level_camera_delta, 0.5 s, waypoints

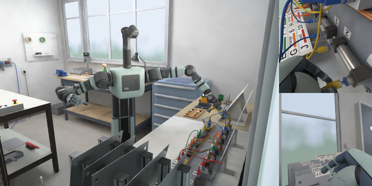R -301 314 1002, 88 41 -24, -3 -46 -89, 17, tips 13 19 105, 13 60 105, 6 36 62, -8 33 56. L 647 542 1312, 72 65 -25, 27 7 96, 2, tips 11 -29 104, 13 -50 106, 5 -37 55, -8 -35 49. Base. Camera 632, 0 25 97, 100 1 0

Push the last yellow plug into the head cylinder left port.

R500500500t500500500i500501500m500500500r500500500 L500502502500500499498t505471486i506529484m500500498r500499498 B500500500
